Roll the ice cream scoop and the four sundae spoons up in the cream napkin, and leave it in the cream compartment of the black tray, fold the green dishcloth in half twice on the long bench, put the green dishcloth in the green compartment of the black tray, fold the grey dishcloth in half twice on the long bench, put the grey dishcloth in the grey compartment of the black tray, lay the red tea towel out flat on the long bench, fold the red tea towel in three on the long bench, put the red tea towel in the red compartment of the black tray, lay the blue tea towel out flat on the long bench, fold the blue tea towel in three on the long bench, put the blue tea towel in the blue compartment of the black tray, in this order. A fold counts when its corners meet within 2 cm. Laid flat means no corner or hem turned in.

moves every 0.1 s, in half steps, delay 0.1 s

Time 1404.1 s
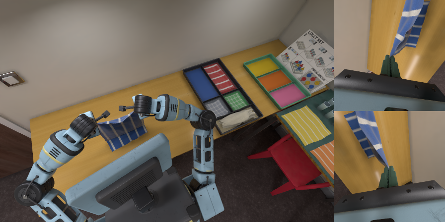C562 R472701360482590540463456582001e551686337 L418701336482589541537545418002e382685261

R487530529494500498500 L490530526494500498500
R487530529494500498500 L490532526494500498500
R486530525496500499500 L490532526494500498500
R489530524496500499500 L490532526494500498500
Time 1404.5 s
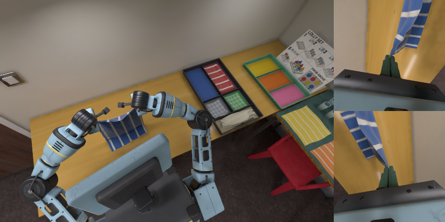C562 R469708366484592536463460584001e548690339 L416708342483592537537540416002e383688265

R488528525494500498500 L488530525494500498500
R487528527494500498500 L488530525
R487530527497500497500 L491528524497500497500
R488530525497500497500 L491528524495500496500
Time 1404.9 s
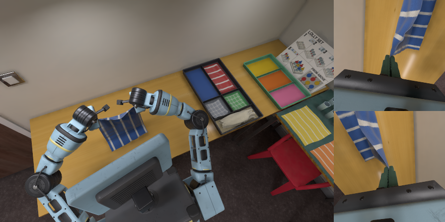C562 R466715372485593533462464585001e544693340 L414715347485593533538537415002e384692268

R488530525494500498500 L491526524494500498500
R489530524494500498500 L489528524494500498500
R493524519496500499500 L490524520496500499500
R495518513498500499500 L495516513498500499500
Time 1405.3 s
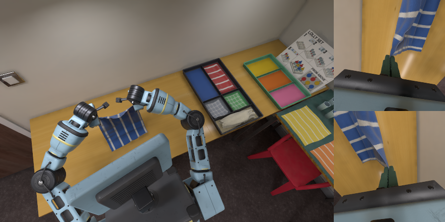C562 R463721377487595529461468586001e540696341 L411721353487595529539532414002e386695271

R497510507 L500508506
hold
hold
hold
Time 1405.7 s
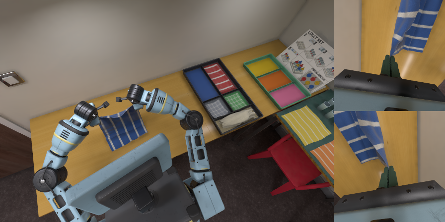C562 R463723378487595529461468587001e539697341 L411722354487595529539532413002e387696273

L500500500498500499500
hold
B503500500
B515500499
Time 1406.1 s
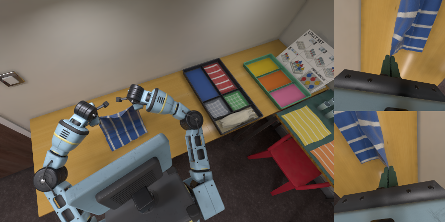C562 R463723378487595529461468587001e539697341 L411722354487595528539531413002e387696273

B530500498
R496506509498500499500 B538500498
B535500499
B522501499
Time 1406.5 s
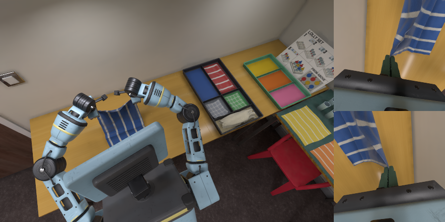C562 R458723391488595529462469587001e535697351 L406723367487595528538531413002e383696283

hold
hold
hold
hold
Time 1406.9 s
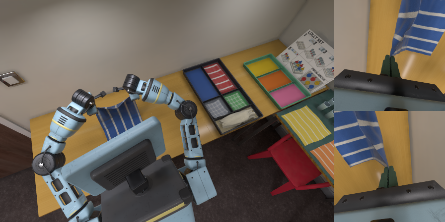C562 R457722393487595529462468587001e533697356 L405722369487595529538531413002e380696288

hold
hold
hold
hold
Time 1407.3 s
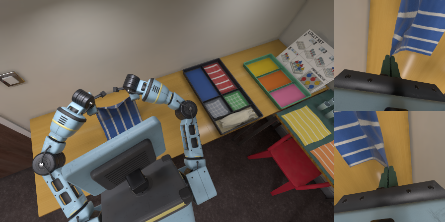C562 R457723393488595529462469587001e533697355 L405722369487595528538531413002e381696288

hold
hold
hold
hold
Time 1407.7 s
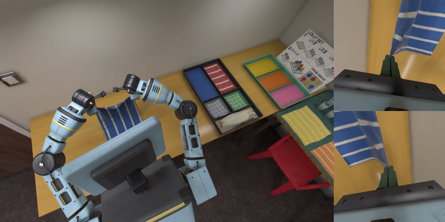C562 R457723393488595529462469587001e533697355 L405723369487595528538531413002e380696288

hold
hold
hold
hold
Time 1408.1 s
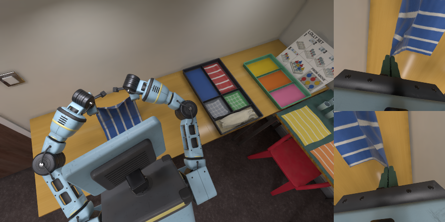C562 R457723393488595529462469587001e533697355 L405722369487595528538531413002e380696288

hold
hold
hold
hold
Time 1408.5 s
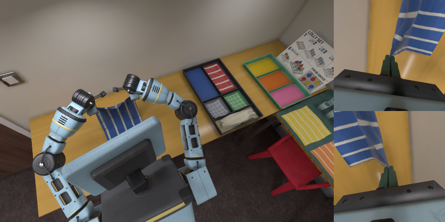C562 R457723393488595529462469587001e533697355 L405722369487595528538531413002e380696288

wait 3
R499508504 L497508503
R496516509498500499500 L493516508498500499500
R494524515496500499500 L491524512496500499500
R493528517496500499500 L492528514496500499500
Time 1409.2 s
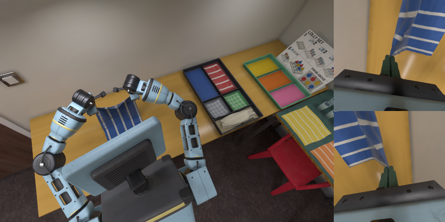C562 R457724394488595528462469587001e532698356 L404724370488595528538531413002e380697288

R493532517496500499500 L492532516496500499500
R493534517496500499500 L491534518496500499500
R493534517494500498500 L490534520496500499500
R493534519 L490534520496498499500
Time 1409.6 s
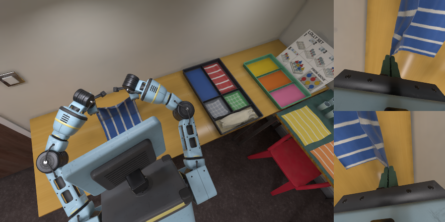C562 R455731398489596526461472588001e530701356 L403731373489596525539527412002e382701291

R491534518496500499500 L491536518496500499500
R492534516496500499500 L493534517496500499500
R492532516 L493534519
R493530519498500499500 L490534520498500499500
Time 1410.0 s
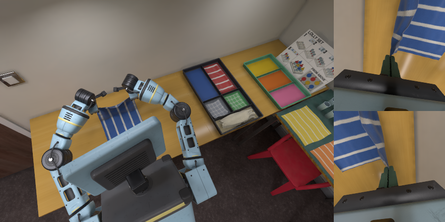C562 R454739402490597522461476589001e526705356 L401738377490597522539524411002e384704294

R495530519 L490532520498500499500
R493532519498500499500 L490532520498500499500
R493532519498500499500 L491532518498500499500
R492532516498500499500 L492530516498500499500
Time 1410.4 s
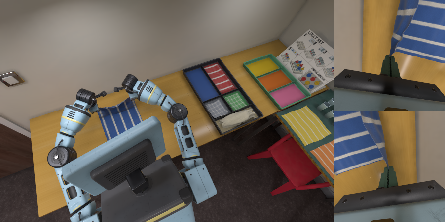C562 R452745406491597521461477589001e522708356 L399746382491597521540523411002e387708297

R493528512498500499500 L493526512498500499500
R494520510 L495518509
R496510505 L496510505
hold
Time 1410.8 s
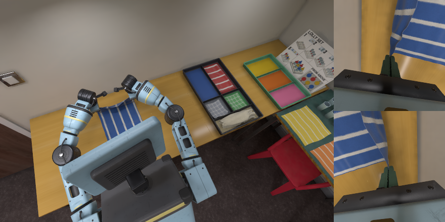C562 R450751409491598519460479589001e518711355 L397751384491598519540521411002e390711299

hold
R502500501
hold
hold
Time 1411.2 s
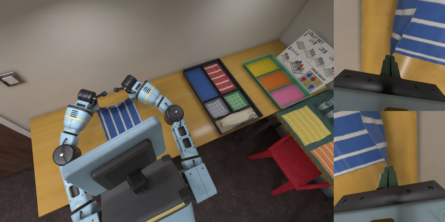C562 R450752409491598520461478589001e518711355 L397752385491598519540522411002e390711299

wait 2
R502502494499500497500 L502502494498500499500
R502506488 L504506489
R504512480498500499500 L507510481498500499500
R507516477 L507514477
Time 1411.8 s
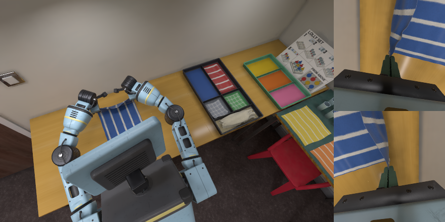C562 R451752407492598519460479589001e519712356 L397753383491598519540521411002e389711298

R509516476498500499500 L509516476496500499500
R509514476 L508516475
R510516474498500499500 L510516474499500497500
R508516473496500499500 L512516475499500497500
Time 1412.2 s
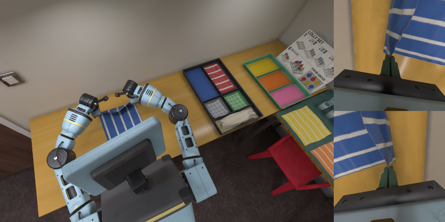C562 R453756402492598518460480590001e524714357 L399756378492598517540519410002e384713295

R509516476 L512516475496500499500
R509518478 L510518474
R509518478502500501500 L509520476502500501500
R508518475506498502500 L509520478506500502500
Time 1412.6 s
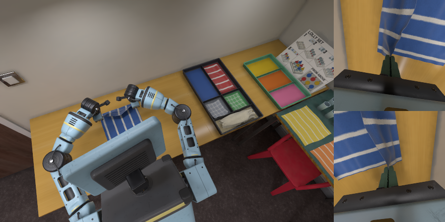C562 R455760397493598517460481590001e529716359 L402760372492598516540518410002e379715292

R509518478507500505500 L506518479507500503500
R509520482509500505500 L508518479511500504500
R508520486513500505500 L510520480513500505500
R510520485513500505500 L509520482513500505500
